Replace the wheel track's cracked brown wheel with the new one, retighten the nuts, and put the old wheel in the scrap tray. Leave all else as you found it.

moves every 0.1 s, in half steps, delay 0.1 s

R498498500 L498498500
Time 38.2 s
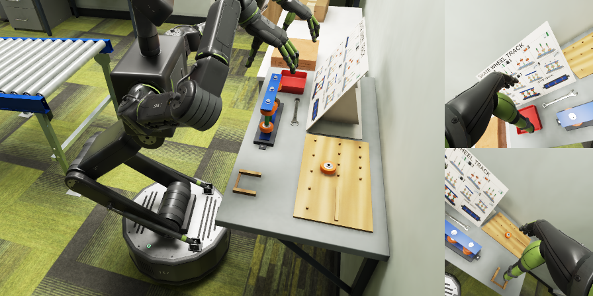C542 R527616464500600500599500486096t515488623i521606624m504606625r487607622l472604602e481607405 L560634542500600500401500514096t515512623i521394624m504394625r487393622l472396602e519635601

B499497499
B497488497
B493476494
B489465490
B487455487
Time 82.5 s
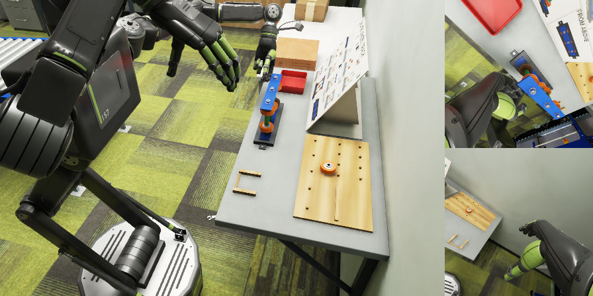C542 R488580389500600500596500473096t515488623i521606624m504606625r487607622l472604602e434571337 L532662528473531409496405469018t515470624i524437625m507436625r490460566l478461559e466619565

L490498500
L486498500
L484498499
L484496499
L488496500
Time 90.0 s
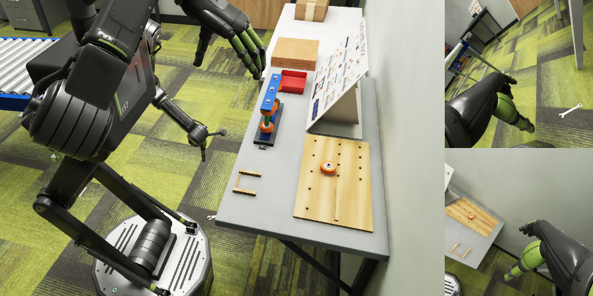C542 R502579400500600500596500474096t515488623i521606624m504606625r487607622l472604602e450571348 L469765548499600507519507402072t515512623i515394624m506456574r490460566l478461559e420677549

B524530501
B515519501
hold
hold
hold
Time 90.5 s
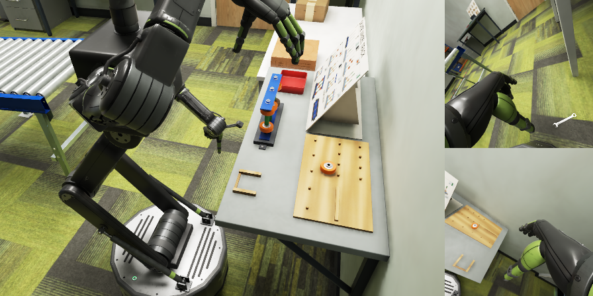C542 R518580412499600500597501474096t515488623i521606624m504606625r487607622l472604602e464571358 L483766559498600507520507402072t515512623i515394624m506456574r490460566l478461559e433677560

hold
hold
hold
hold
hold
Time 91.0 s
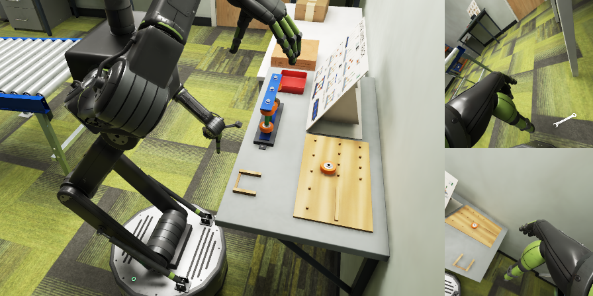C542 R517580411500600500597500474096t515488623i521606624m504606625r487607622l472604602e464571358 L483765558498600507520507402072t515512623i515394624m506456574r490460566l478461559e433677559

hold
hold
R500504500 L500504500
R500510500e500512500 L500510500e500512500
R500516498e500520500 L500516500e500520502
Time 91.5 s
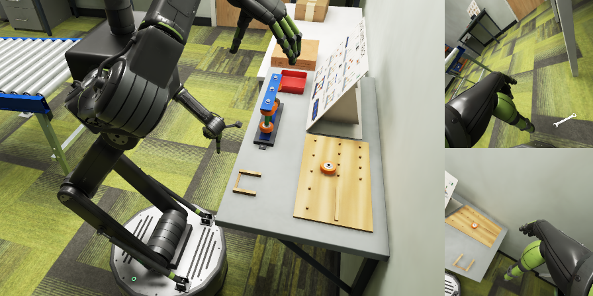C542 R517580411500600500597500474096t515488623i521606624m504606625r487607622l472604602e464571358 L483766558499600507520507402072t515512623i515394624m506456574r490460566l478461559e433677559

R500522498e500526502 L498522500e500526502
R498528500e500530500 L500528500e500530500
R500536500e500536500 L500536500e500538500
R500542500e500542500 L500540500e500542500
R500546500e500546498 L500546500e500544498
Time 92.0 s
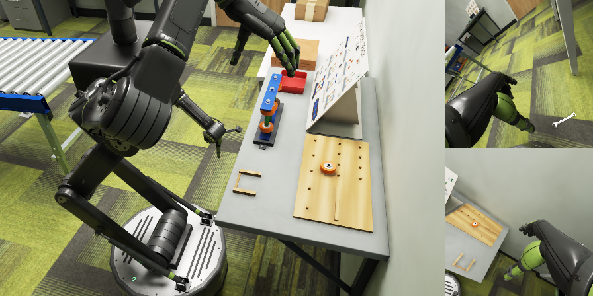C542 R517587411500600500597500474096t515488623i521606624m504606625r487607622l472604602e464579358 L483773558499600507520507402072t515512623i515394624m506456574r490460566l478461559e433684559

R500552498e501548496 L500552500e503546494
R500548498e499546496 L500548498e503544496
R500542498e500540500 L500540498e500542500
R500538500e500540502 L500536500e498540502
R500540500e500542500 L500540500e498542500
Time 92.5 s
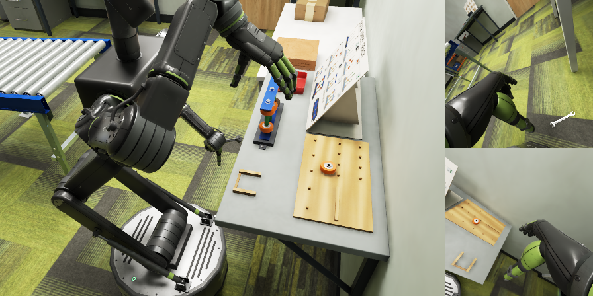C542 R517600411500600500597500474096t515488623i521606624m504606625r487607622l472604602e464591358 L483786558499600507520507402072t515512623i515394624m506456574r490460566l478461559e434696558

R500542500e500542500 L500542500e500542500
R500542498e500544500 L500542500e500542500
R500540498e500542500 L500538500e500542502
R500540498e500542500 L500540500e500542500
R500540500e500540500 L500540500e500542500
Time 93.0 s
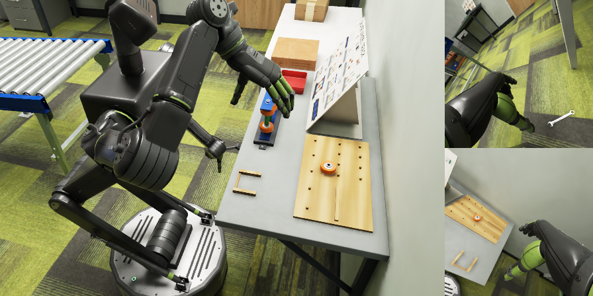C542 R517612411500600500597500474096t515488623i521606624m504606625r487607622l472604602e464602358 L483798558499600507520507402072t515512623i515394624m506456574r490460566l478461559e433708559

R500542500e500542500 L500540498e500542500
R500540498e500542500 L500540500e500542500
R502542498e500542500 L500542500e500542500
R502540498e500542500 L500540500e500542500
R500540500e500542500 L500538498e500542500
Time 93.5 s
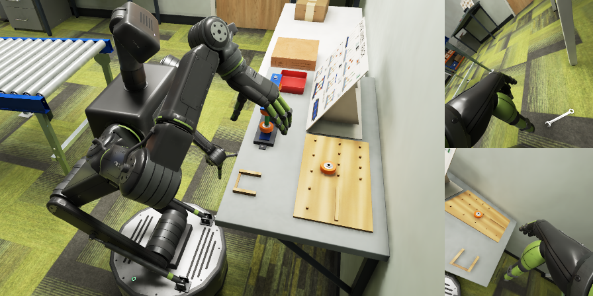C542 R517623411500600500597500474096t515488623i521606624m504606625r487607622l472604602e464614358 L483809558499600507520507402072t515512623i515394624m506456574r490460566l478461559e433719559

R500542500e500542500 L500542500e500542500
R502542500e500542500 L500542500e500542500
R502540498e500542500 L500538500e500542500
R502542498e500542500 L500540500e500542500
R500542498e500542500 L500542500e500542500
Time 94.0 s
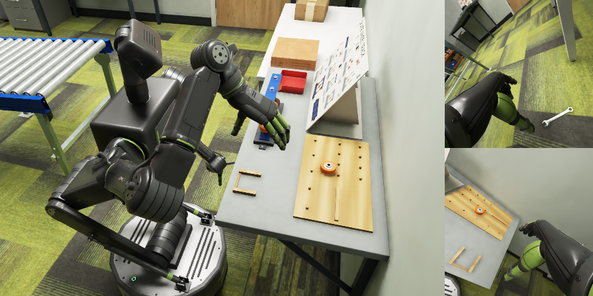C542 R517634411500600500597500474096t515488623i521606624m504606625r487607622l472604602e464625358 L483820558499600507520507402072t515512623i515394624m506456574r490460566l478461559e433731559

R500540498e500542500 L502540498e500542500
R500540498e500542500 L500540498e500542500
R502542500e500542500 L500542500e500542500
R502540500e500540500 L500540500e500542500
R502540498e500540500 L502538500e500540500
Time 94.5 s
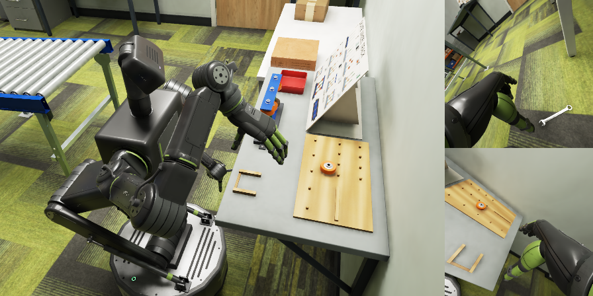C542 R516646411500600500597500474096t515488623i521606624m504606625r487607622l472604602e464637358 L483832558499600507520507402072t515512623i515394624m506456574r490460566l478461559e433742558

R502542498e500542500 L500540500e500540500
R502542498e500542500 L500540500e500540500
R500540498e500540500 L500538500e500540500
R500538498e500538500 L500536500e500540500
R502540500e500540500 L500538500e500540500
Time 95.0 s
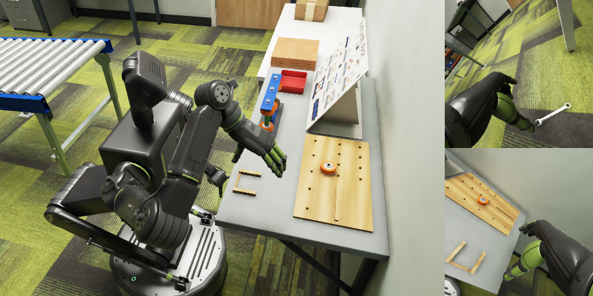C542 R517657411500600500597500474096t515488623i521606624m504606625r487607622l472604602e464648358 L483843558499600507520507402072t515512623i515394624m506456574r490460566l478461559e433753558

R502540500e500540500 L500540500e500540500
R502538498e500538500 L500538500e500540500
R500536498e500538500 L500536498e500540500
R500540498e500540500 L500538500e500540500
R502540500e500540500 L500538500e500540500
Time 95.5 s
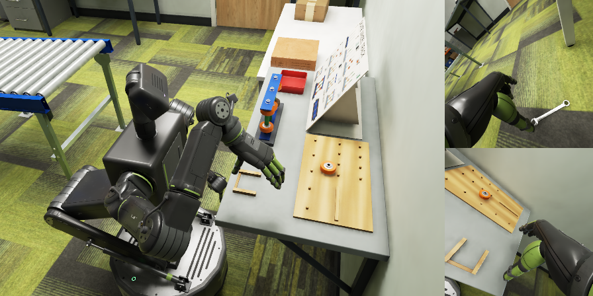C542 R516668411500600500597500474096t515488623i521606624m504606625r487607622l472604602e464658358 L483853558499600507520507402072t515512623i515394624m506456574r490460566l478461559e433764558

R502536498e500538502 L502534500e500538502
R502528498e501534504 L502528500e497536506
R502522500e501526504 L500522500e497528506
R502514500e500516502 L500514500e500518502
R502508498e500508500 L500508500e500508500
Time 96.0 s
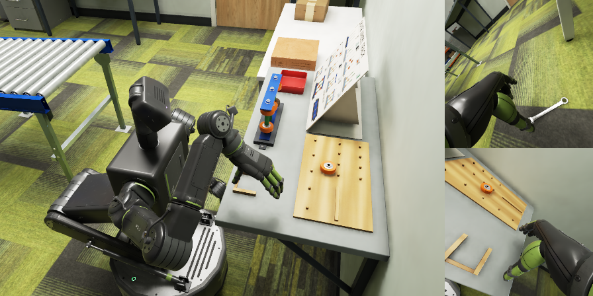C542 R516676411500600500597500474096t515488623i521606624m504606625r487607622l472604602e464668358 L483862558499600507520507402072t515512623i515394624m506456574r490460566l478461559e433774559

R502504498
hold
hold
L501518492t500485502i500510502
L503538484t500484501i500511502
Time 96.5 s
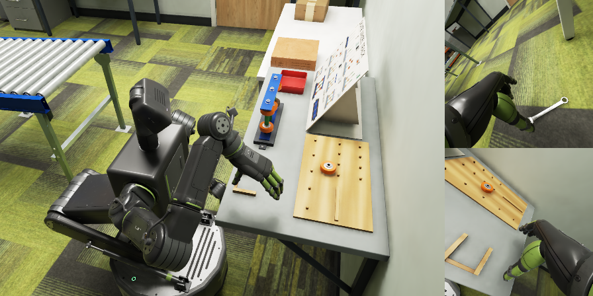C542 R517677411500600500597500474096t515488623i521606624m504606625r487607622l472604602e464669358 L483864558499600507520507402071t515512623i515395624m506456574r490460566l478461559e433775559

L501546482t500486498i500513501
L499544484t500491492i500511493
L499542484500502500500t500489485i500510489
L498538486t501490485i501511483
L500522490t501489489i501510488
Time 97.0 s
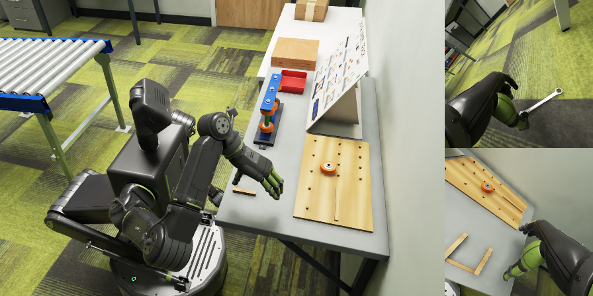C542 R517677411500600500597500474096t515488623i521606624m504606625r487607622l472604602e464669358 L483876554499600507519507402036t516488614i515417617m506456574r490460566l478461559e437780552

Lt501489495i501511493
L500500500t500492498i501510498
Li500502499
Lt500494498i501507497m500500498r500499498l501500499
Lt501496500i501504500m500501500r500499500l501500500
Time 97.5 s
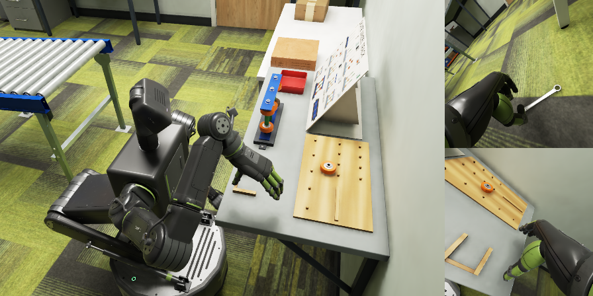C542 R517677411500600500597500474096t515488623i521606624m504606625r487607622l472604602e464669358 L482878553499600507519507402018t517476606i517429607m506456574r490460566l478461559e438781549

Lt500498499i501508498m500500499r500500499l500500499
Lt500502501i500501502m500500501r500500501l500500501
Lt500498500i500503500l500499500
Lt502489496i502510496m500500498r500500498l500499498
Lt500498500i500502500m500500501r500501500l501500500
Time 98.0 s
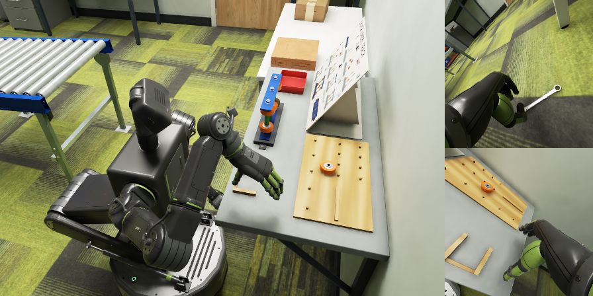C542 R517677411500600500597500474096t515488623i521606624m504606625r487607622l472604602e464669358 L482878553499600507519507402010t517472606i518436607m506457573r490459566l479461559e438781550

Lt500502501i499496502r500500501l500501501
L502500500l500500501
L504502503l500500501
hold
hold
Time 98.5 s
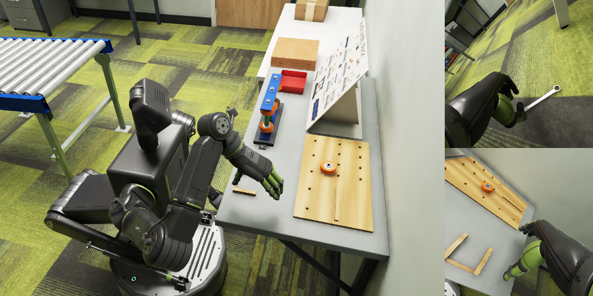C542 R517677411500600500597500474096t515488623i521606624m504606625r487607622l472604602e464669358 L483878553499600507519507402010t517471606i517435608m506457574r490460566l479461560e438781549

hold
L499520504
L501542506500498500500
L503552507500496502500
L505550509500496500500
L506550511500496500500
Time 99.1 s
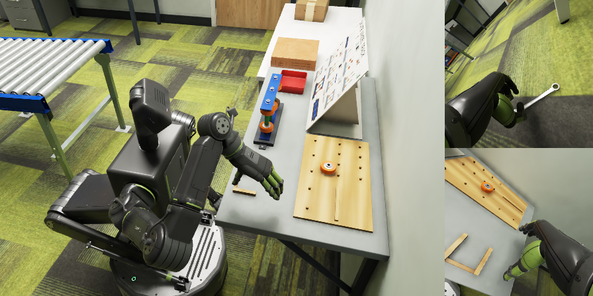C542 R517677411500600500597500474096t515488623i521606624m504606625r487607622l472604602e464669358 L483886555498600507520507402011t517471606i517435608m506457574r490460566l479461560e442783545

L507544509
L503526505
hold
hold
hold
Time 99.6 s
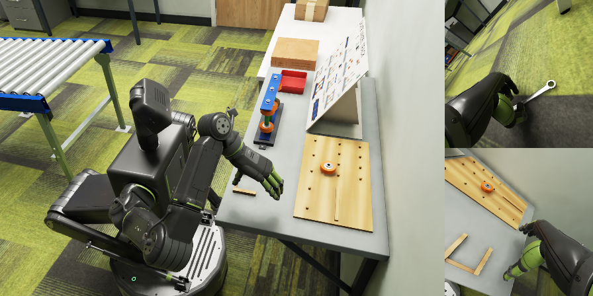C542 R517677411500600500597500474096t515488623i521606624m504606625r487607622l472604602e464669358 L484895556498600507522507403011t517471606i517435608m506457574r490460566l479461560e450786539

hold
L498512498
L496526497
L499528496
L500522498
L500512498
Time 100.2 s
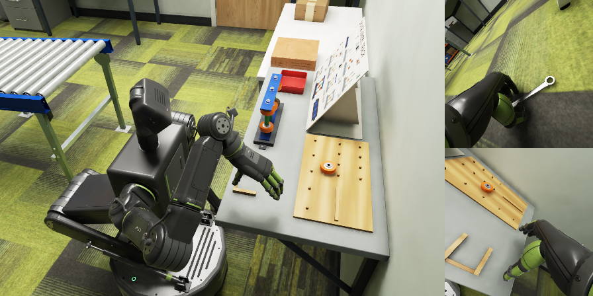C542 R517677411500600500597500474096t515488623i521606624m504606625r487607622l472604602e464669358 L484899556498600507522507403011t517471606i517435608m506457574r490460566l479461560e455786535

hold
hold
L498500500
hold
hold
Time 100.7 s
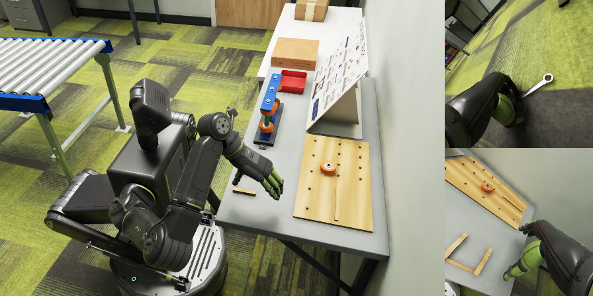C542 R517677411500600500597500474096t515488623i521606624m504606625r487607622l472604602e464669358 L483901556498600507522507403011t517471606i517435608m506457574r490460566l479461560e458787532

Lt500499500i500501500
L500500500t501496499i501504498m500500499r500500499l500500499
L500502500t500498500i500503500m500499500l501500500
L500502500t501495498i501505498m500500499l500500499
L500502500t500501501i500499501m500500501l500500501
L500502500t500496499i501505498m500500499r500500499l500500499
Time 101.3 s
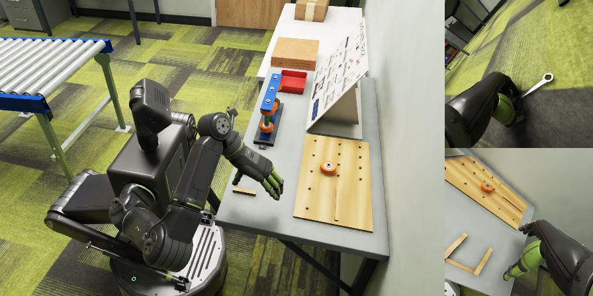C542 R517677411500600500597500474096t515488623i521606624m504606625r487607622l472604602e464669358 L483901556498600507522507403005t518467605i518439607m506456573r490460566l479461559e459787532

L502502500t499502501i499499501m500500501r500500501l500500501
L500502500t499502502
Lt500504503i499497502r500500501
hold
Lt500504503
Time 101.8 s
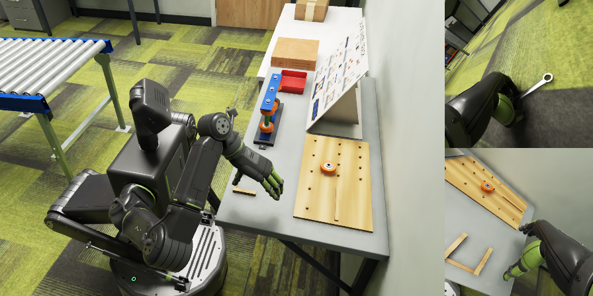C542 R517677410500600500597500474096t515488623i521606624m504606625r487607622l472604602e464669358 L484902556498600507522507403004t517467605i518438607m506457574r490460566l478461560e460787531

Lt500499503i500504501
Lt500498502
Lt500502501i500505500
L498500500t500501500i500501499
Lt501498499i501503498m500500498r500500498l501500498
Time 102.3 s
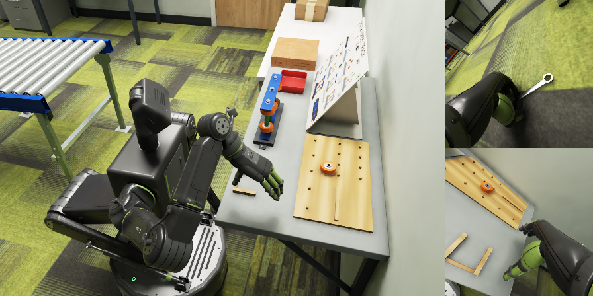C542 R517677410500600500597500474096t515488623i521606624m504606625r487607622l472604602e464669358 L484901556498600507522507403003t517467606i518441608m506457574r490460566l478461560e459787531

Lt501497499m500500497r500500497l501500497
Lt501497499m500500497r500500497
Li500503499m500500497r500500497l500500497
Lm500500497
L500498500r500499498l500499498
L500490500t500497499
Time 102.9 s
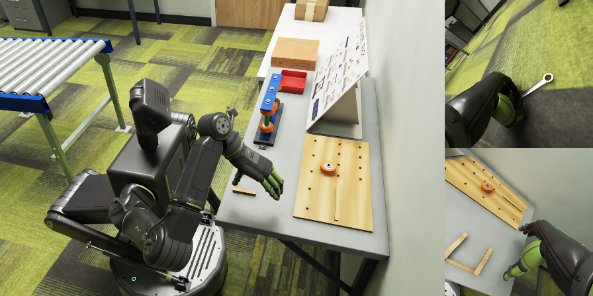C542 R517677411500600500597500474096t515488623i521606624m504606625r487607622l472604602e464669358 L483901556498600507522507403002t518466605i518441607m506456570r490460562l479461556e459787531

L500478500
L500466500
L500458500t500496499i501504499m500500499r500500499
L500454500t500495498i501505498m500500498l500500499
L500454500i501506498r500499498
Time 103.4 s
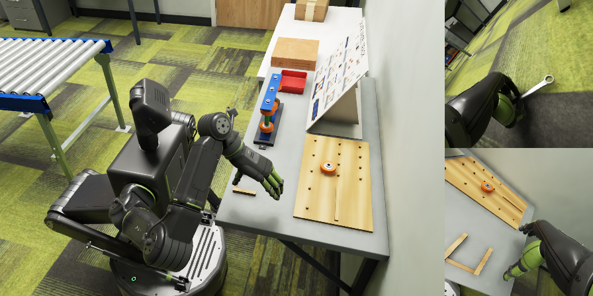C542 R517677411500600500597500474096t515488623i521606624m504606625r487607622l472604602e464669358 L483895555498600507522507403002t518465606i518442608m506456569r490459561l479460555e450786538

L500472498t501493497i501507497m500499498l500499498
L500490500
Lt501492497i502508496m500499498r499499498l500499498
hold
Lt500492496m500500497r500499498
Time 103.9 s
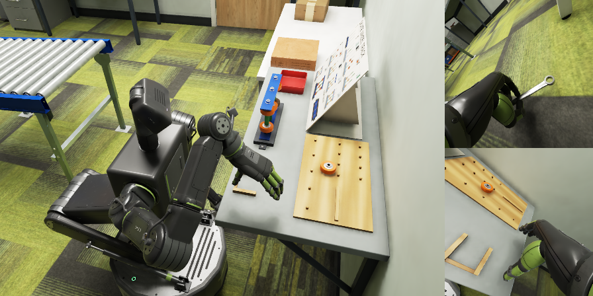C542 R517677411500600500597500474096t515488623i521606624m504606625r487607622l472604602e464669358 L483889555498600507522507403002t518465606i519442608m506455566r490458559l478459553e445784543

hold
L500496500t501491495i500507496r500500498l500500499
L500490500
L500482502
L502476502
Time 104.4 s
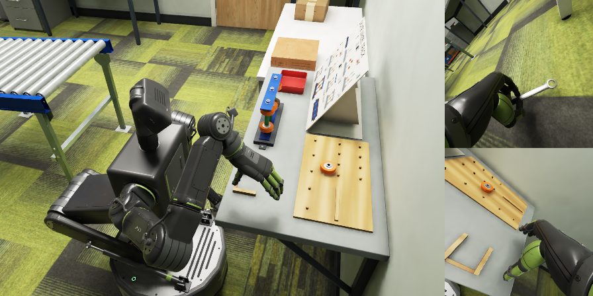C542 R517677411500600500597500474096t515488623i521606624m504606625r487607622l472604602e464669358 L484888555498600507522507403001t517465607i519443607m506455563r490457556l478459551e444784543

L502476502
L500476502
L498476500
L500476500t502490494i501505498r500499500
L500478500500498500500
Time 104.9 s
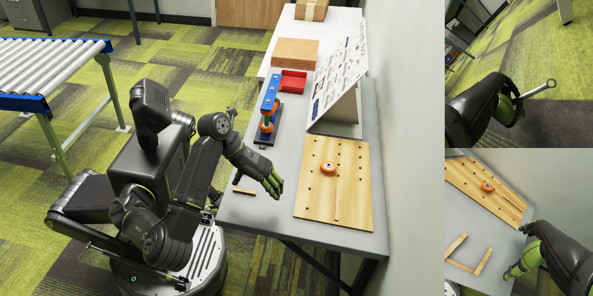C542 R517677411500600500597500474096t515488623i521606624m504606625r487607622l472604602e464669358 L484882556498600507522507403001t517466607i519444607m506455563r490457556l478459551e440782547

hold
hold
L500498500
hold
hold
hold
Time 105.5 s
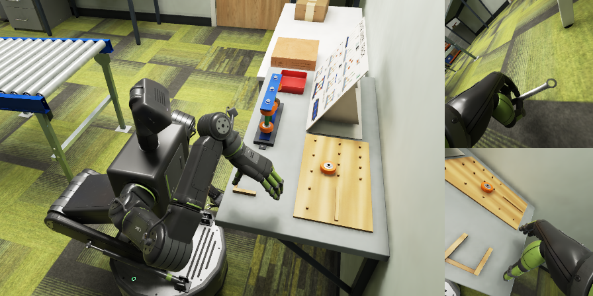C542 R517677411500600500597500474096t515488623i521606624m504606625r487607622l472604602e464669358 L484879556498600507523507403001t517465607i519444607m506455563r490457556l478459551e438781548

hold
hold
Lt501490493i500504499
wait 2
L500524498
L500550498
L500562498
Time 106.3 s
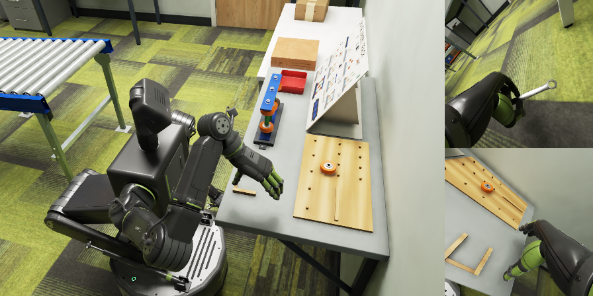C542 R517677411500600500597500474096t515488623i521606624m504606625r487607622l472604602e464669358 L484881556498600507523507403001t517465607i518443608m506455563r490457556l478459551e439782547

L500560500
L500556500
L500548500
L498536500
L498526500
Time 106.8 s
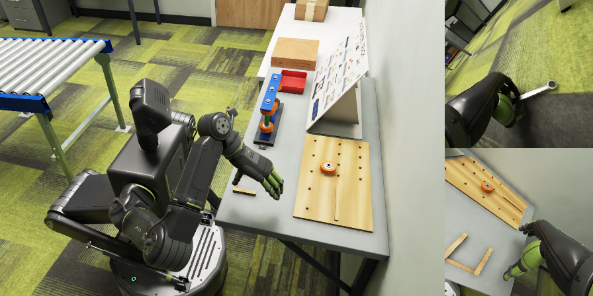C542 R517677411500600500597500474096t515488623i521606624m504606625r487607622l472604602e464669358 L484897556498600507523507403001t517465606i518442608m506455563r490457556l478459551e452786536

L500514502
L500504500t502493496i501505498
Lt501498499i501503499
Lt500502501i500500499
Lt500504501i500498499
